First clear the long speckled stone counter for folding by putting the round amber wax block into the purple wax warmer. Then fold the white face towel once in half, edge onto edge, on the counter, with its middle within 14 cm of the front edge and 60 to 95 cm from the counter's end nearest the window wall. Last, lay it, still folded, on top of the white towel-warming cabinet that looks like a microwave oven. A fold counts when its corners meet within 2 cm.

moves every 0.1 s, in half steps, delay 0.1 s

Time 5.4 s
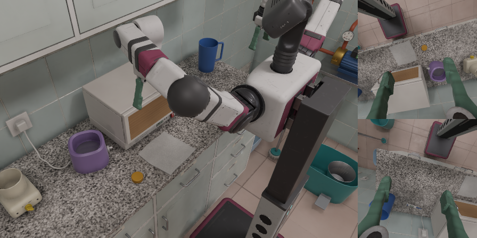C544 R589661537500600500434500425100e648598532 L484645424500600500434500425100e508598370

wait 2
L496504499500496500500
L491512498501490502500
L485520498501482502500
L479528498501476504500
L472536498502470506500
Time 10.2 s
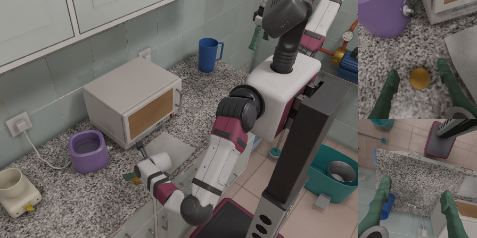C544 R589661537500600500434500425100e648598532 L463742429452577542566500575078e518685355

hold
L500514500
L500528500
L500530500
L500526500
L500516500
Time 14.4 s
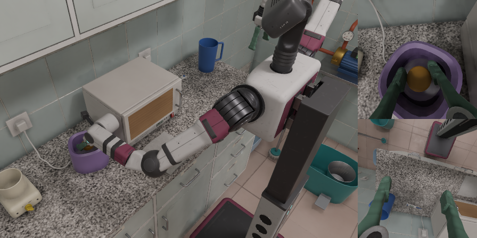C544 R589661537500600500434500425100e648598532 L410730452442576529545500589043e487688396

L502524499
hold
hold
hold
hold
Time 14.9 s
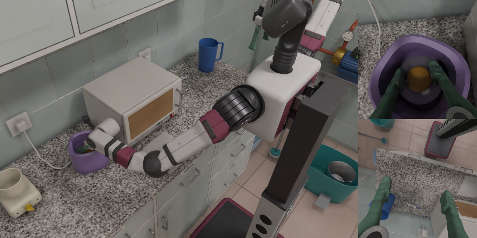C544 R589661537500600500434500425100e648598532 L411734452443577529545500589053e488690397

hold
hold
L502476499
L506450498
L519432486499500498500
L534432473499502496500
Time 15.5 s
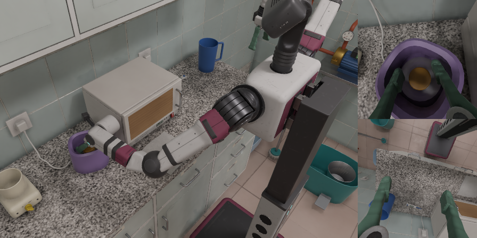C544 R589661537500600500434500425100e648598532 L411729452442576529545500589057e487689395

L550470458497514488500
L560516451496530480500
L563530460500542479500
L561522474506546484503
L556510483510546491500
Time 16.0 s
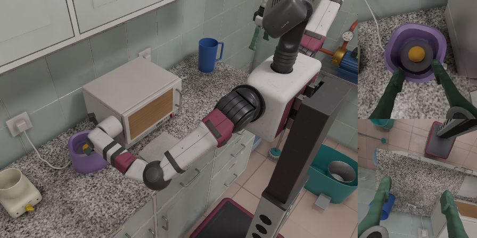C544 R590661537500600500434500425100e648598532 L425724442458583537561496579057e490683380

L549502490513544496505
L543494491515540500500
L536488494516538506506
L529484491517536509500
L520482490517534514503
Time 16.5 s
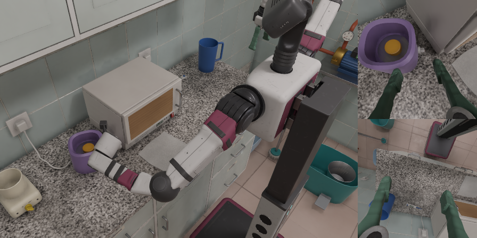C544 R590661537500600500434500425100e648598532 L437724439478579557585487551064e496681370

L514484492513534521500
L516490497509534524500
L538510516506538519500
L563532538503540512500
L580544551503538503500
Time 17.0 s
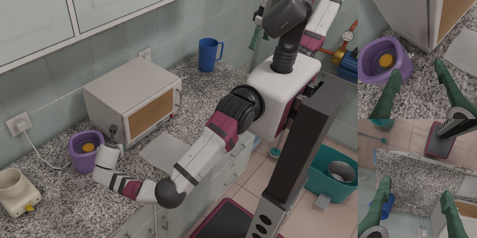C544 R589661537500600500434500425100e648598532 L445721439489569572599500515068e500682366

L587544555503536497503
L592538558503536495500
L596534557505534494500
L598528556505534494500
L596524557503534495500
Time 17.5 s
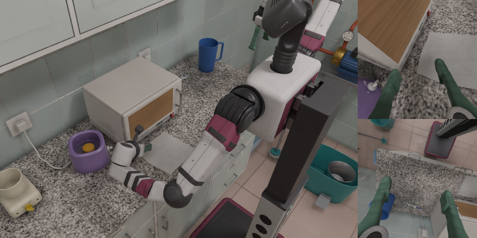C544 R589661537500600500434500425100e648598531 L469733454515565574598500481071e506696375

L597520559503534497500
L597514559506534498500
L587510553504530499500
L574506547502526499500
L556502535500520500500
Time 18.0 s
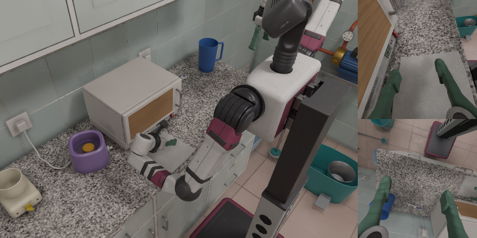C544 R589661537500600500434500425100e648598531 L495738470538562569588500452071e515709389

L538500524500514500500
L518500511500508500500
L505500503
hold
hold
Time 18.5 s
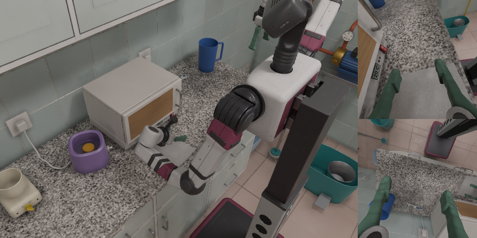C544 R590661537500600500434500425100e648598531 L504738476545562565582500443071e518712396

L501518502
L502536506
L504538505
L501534502
L500532500
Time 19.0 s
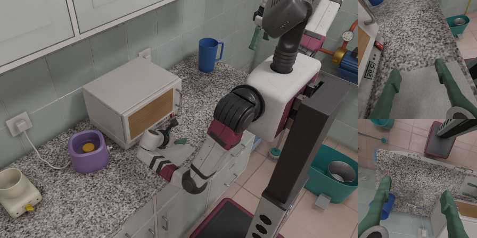C544 R589661537500600500434500425100e648598532 L504744477545561565582500443071e520713398

L500526500
L500516500
hold
hold
hold
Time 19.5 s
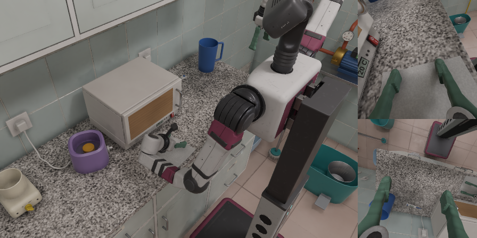C544 R590661537500600500434500425100e648598532 L504749477545561565582500443071e521714399

L513504515
L529504533
L538504543
L541504548
L544504550
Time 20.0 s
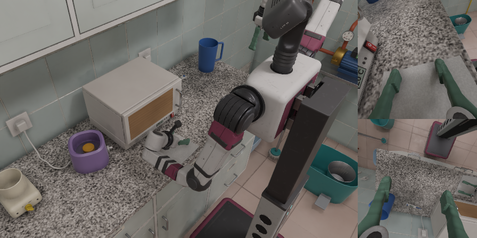C544 R589661537500600500434500425100e648598532 L509749482545561565582500443071e525715403

L543504548
L541504546
L541504546
L535504540
L528498531
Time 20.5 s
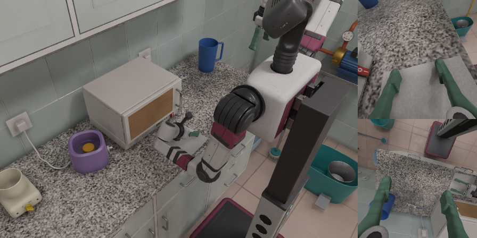C544 R590661537500600500434500425100e648598532 L519749493545562565582500443071e534718414

L515476516
L501454498500498500490
L481450464501500498492
L465460431501500498484
L457474411503500497500
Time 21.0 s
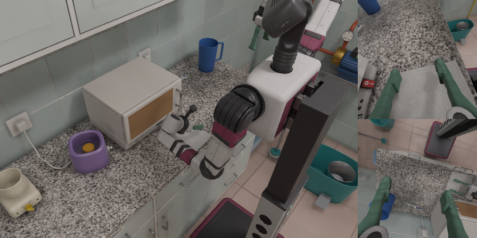C544 R590661538500600500434500425100e648598531 L522741496545562565582500443071e535718414

L455486405503502497477
L454492407
L456494415502500499482
L466494435
L478496454502500499500
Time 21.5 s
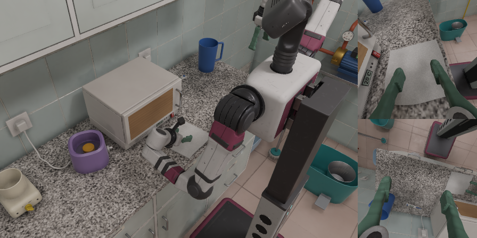C544 R589661537500600500434500425100e648598532 L511737474546560566582500443054e523713391

L489500476
hold
hold
hold
hold
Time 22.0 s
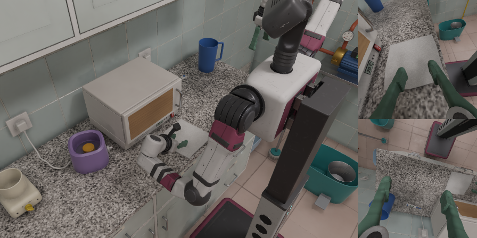C544 R589661537500600500434500425100e648598532 L507736465546559566582500443045e521710385

R499502498499500502500
R494504495495500504500
R491508492492500507500
R489510491488502510500
R486512488485502513500
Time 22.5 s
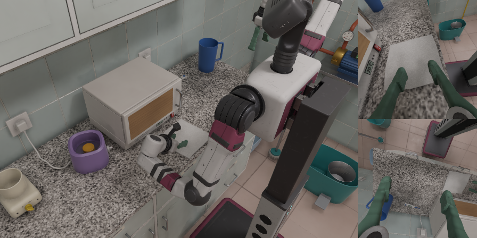C544 R589662536498600498434497425100e649600533 L507736465546559566582500443045e521710385

R483514484482502516500
R479514479478502519500
R476512476477502519500
R472512471473502523500
R469512467469502524500
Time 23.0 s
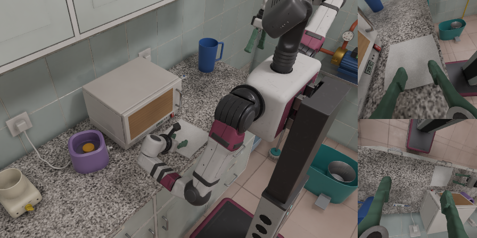C544 R584665532483597481435475428100e653614542 L507736465546559566582500443045e521710385

R467508466468500524500
R466504462464500525500
R463498459462502526500e492598523
R464498465463506522500
R466508483462514513500
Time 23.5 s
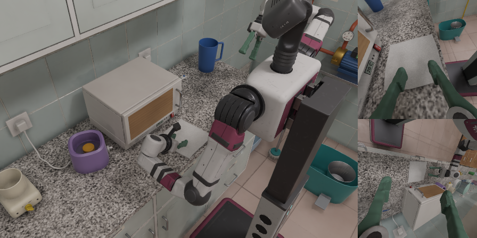C544 R575667522463580453444441443100e653640551 L507736465546559566582500443045e521710385

R464526513462526499500
R465550536461538482500
R463570542463544473500
R463584538466544468500 L500500500
R462594528468542468500
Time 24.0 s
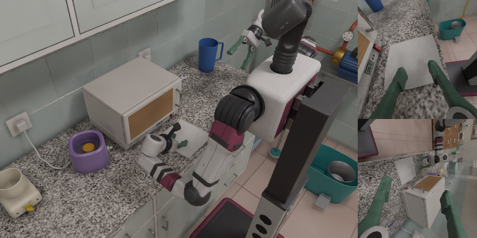C544 R565675524449560439435427482100e645672550 L507736465546559566582500443045e521710385

R461598516472538469500
R464598505474532468500
R467594495474530468500
R468590484473526466500
R472582475476522468500
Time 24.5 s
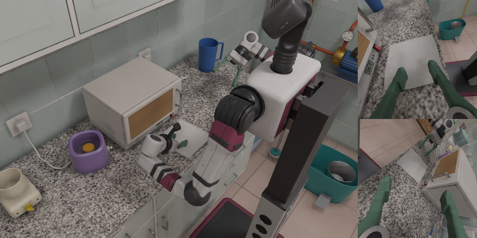C544 R555701529445558440418451528100e633697539 L507736465546559566582500443045e521710385

R476572469478520469500
R480562466479516473500
R482552468482512476500
R485542471485510477500
R488532474489508483500
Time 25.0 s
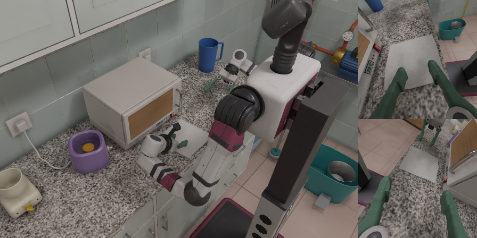C544 R548722521450559436416485552100e623709526 L507736465546559566582500443045e521710385

R492522479490504488500
R497512488494502493500
R499506496
hold
hold
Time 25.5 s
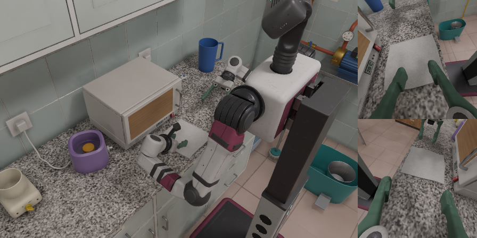C544 R545729515454558433418500557100e619712521 L507736465546559566582500443045e521710385

R485510486500500500490 L499506504
R466520470500502500477 L497512509
R455528461 L493514512
R451530460502502499464 L493516512499502498500
R450532459 L496516514
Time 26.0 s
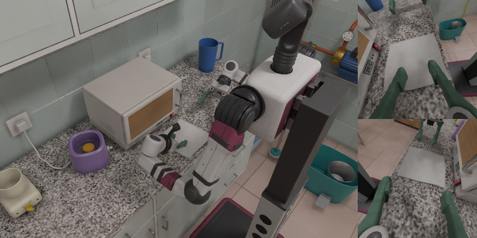C544 R539733510453558434418500557099e614714516 L507738467546559566582500443045e521711387

R450532459500502500460 L496516514500502500500
R450532458500502500466 L493518512
R453532460500502500467 L495518512
R461532466 L497520509501502502500
R472534477 L496524507
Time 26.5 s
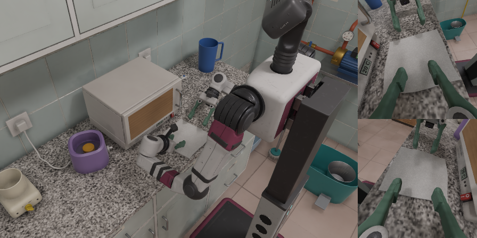C544 R525742498453559434419500559059e602717504 L505743471548559565581500441045e521713392

R486534488 L498528507500500500500
R496530495 L499530504
R500518500 L500520500
hold
R501510502501502498500
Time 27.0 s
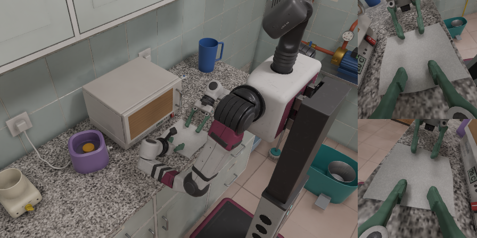C544 R521749495452558434419499559044e599716501 L505749472548558566580500441044e521713395

hold
hold
R501508502501500498490 L500506500498500501490
R501504502501500498490 L500504500498500501490
R501504502499500498490 L500504500498500501490
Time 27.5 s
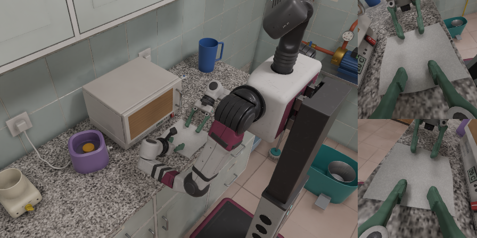C544 R521748495452558435419499559044e599717501 L505749472548558566580500441044e521713395

hold
R501504502500500500490 L498504501498500501490
R501504502502500499490 L498504501500500500490
R501504502501500498490 L498504501500500500490
R501504502499500498490 L500504500498500501490
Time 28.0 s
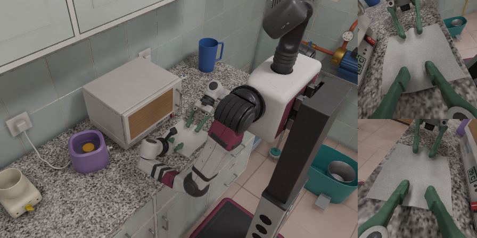C544 R521748495452558435419499559034e599717501 L505749472548558565580500440030e521713395

L500504500498500501490
R501504502500500500490 L500504500500498500490
R501504502502500499490 L499504498500498500491
R502504501501502498490 L498502499498500501493
R502504501499502498491 L498502499498500501495
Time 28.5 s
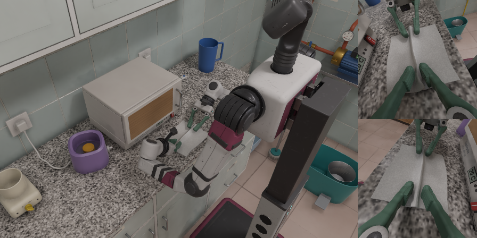C544 R521749495452559435419499559013e599717501 L505749472548558566581501441009e521713395

R501504502500500500494
hold
hold
R506480500501502498500 L503480495500502500500
R512456497 L506456492499504498490
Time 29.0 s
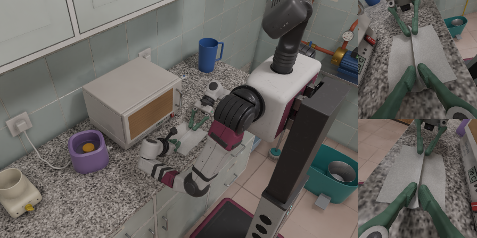C544 R521748495452558435420500559004e599717501 L505748472548559565580500441004e521713395

R516436489500504500500 L511436488
R521428485500506500500 L514428485500504500500
R527428479500506500500 L519428480500508500500
R529432477498506501500 L521432479500510500500
R527446479498506499500 L519446480
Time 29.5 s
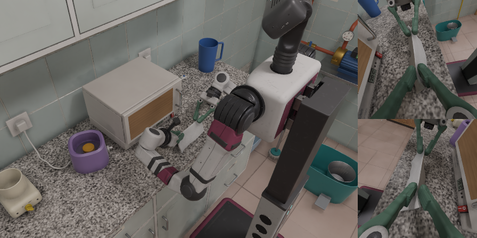C544 R525733491449559438422499563004e602718496 L508733469550559563578500438003e518711390

R523462485 L516462485499506498500
R514480492500500500500 L510480491
R506494498500500500500
L499498498
hold
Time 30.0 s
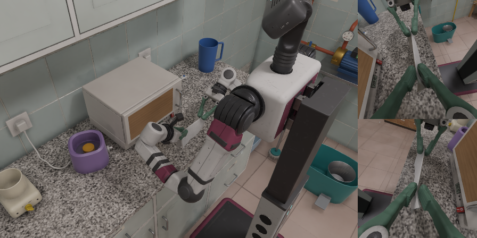C544 R530724488447559439425500566004e604718492 L511724466553558561575500434003e516709387

hold
hold
hold
hold
hold
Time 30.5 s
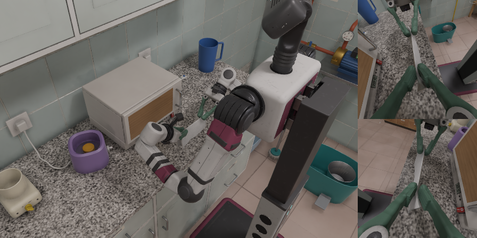C544 R530724488447559439424500566004e604718492 L511724466553558561575500434004e516709387

hold
hold
hold
hold
hold
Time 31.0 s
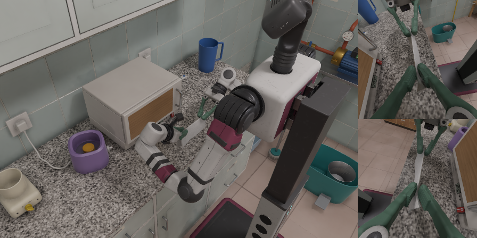C544 R530724488447559439424500565004e604718492 L511724466553558561575500434003e516709387

hold
hold
hold
hold
hold
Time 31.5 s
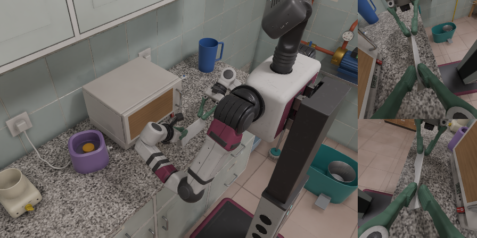C544 R530724488447559439424500565004e604718492 L511724466553558561575500434003e516709387

hold
hold
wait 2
R502498501
hold
hold
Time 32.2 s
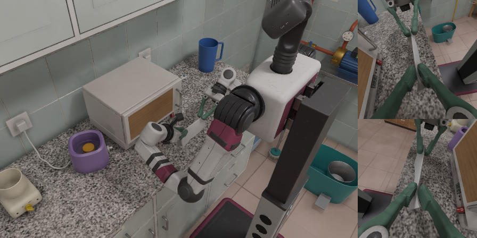C544 R530724488447559439424500565004e604718492 L511724466553558561575500434003e516709387

hold
R496520507 L493520504
R489540514 L484540511
R481544520 L478544519
R474540526 L471538523
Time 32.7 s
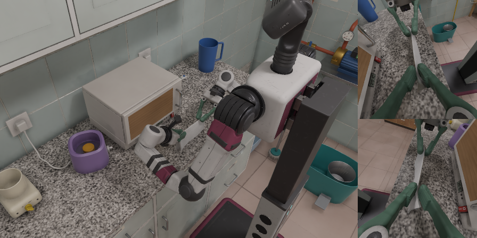C544 R528729489447559439424500565004e604718493 L509730468554558561575500434004e517710389

R471534529 L468534524
R473532529 L470532526
R476532526 L473532523
R478532523 L477530519
R479532521 L476532518
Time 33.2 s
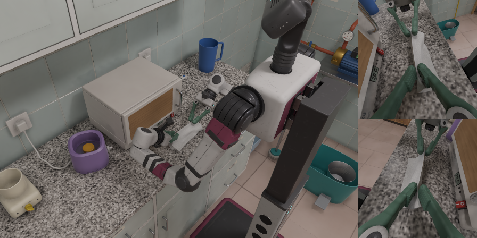C544 R521738495447558438424500565004e600717499 L502738474554558561575499434003e514711398

R481532520 L478532517
R481532520 L480532516
R485528519502502499526 L481528514499498502526
R491516513 L488516508
hold
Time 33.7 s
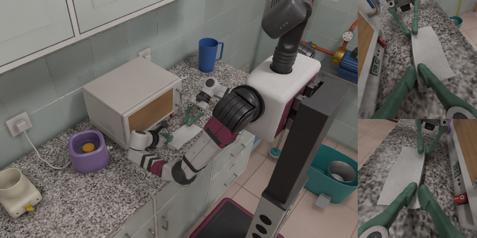C544 R515747500447559439424500565004e596715505 L496747479553559561576500434004e511711405

L500500500500500500500
R502500499500500500500 L502500499
hold
hold
L500500500
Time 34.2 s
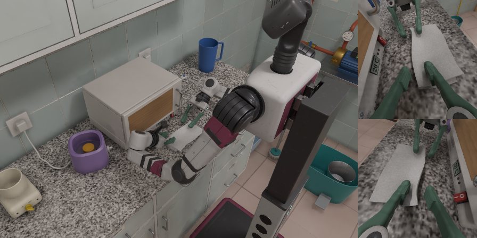C544 R515747501447559439425500566030e596715505 L496748479553559561576500435030e511711406

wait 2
R503480503500500500505 L497480497500500500506
R507460508500500500510 L493462492500500500511
R509456510 L493456490
R506462507 L493460492
R503476503 L497476497
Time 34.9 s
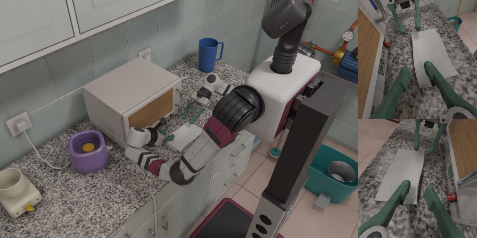C544 R516741502447559439425500566032e597715507 L495741478553559561576500435030e509709403

hold
hold
hold
hold
hold
R495516497500500500494 L504516507500500500493
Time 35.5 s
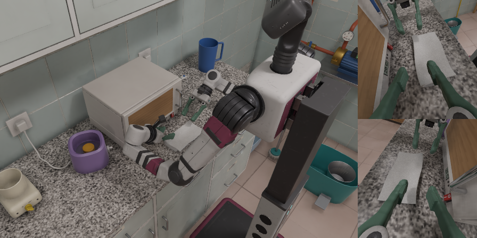C544 R516738503447559439425500566040e597715507 L494738477553559561576500435041e508709403

R491532497500500500492 L511532516500500500492
R491536497 L510534514
R496532499 L505530509
R500528500 L501530504
R502524499 L502526501
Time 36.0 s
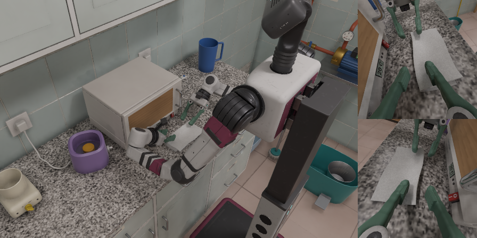C544 R515744502447559439424500565034e596715506 L496744480553558561576500434033e510710406

R500516500 L502514499
R500506500
hold
R500504500502500499468 L499504498500500500468
hold
hold
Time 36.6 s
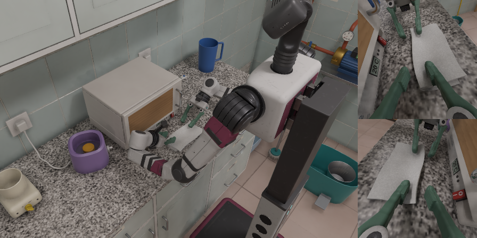C544 R515748502447559439424500565032e596715506 L496748480553558561576500434032e511711407

hold
hold
hold
R499504502500500500500
hold
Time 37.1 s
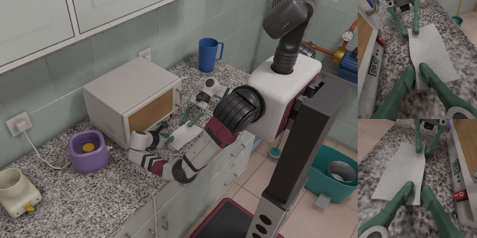C544 R515748502447559439424500565013e596715506 L497748480553558561575500434006e511711407

hold
hold
hold
L500502500498500501500
R501502502
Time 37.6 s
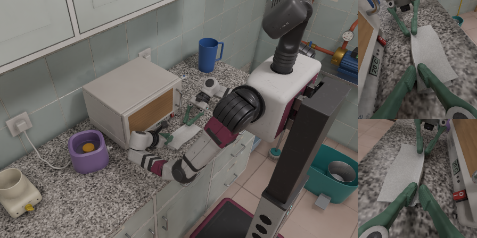C544 R515748502447558439424500565003e596715506 L496748480553558562576500434003e511711407

hold
hold
hold
hold
R503480497 L503480497
R508454493 L506454492
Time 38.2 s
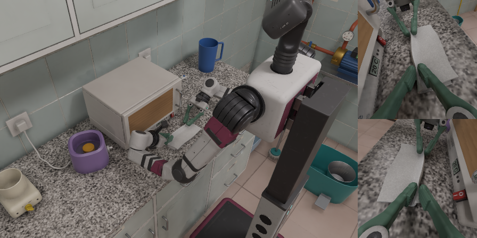C544 R515748502447559439424500565003e596715506 L497748480553559561576500435004e511711407

R512438490 L511438488
R513432488 L512432486
R509430487 L508430485
R502428487 L502428487
R495420485 L494418487
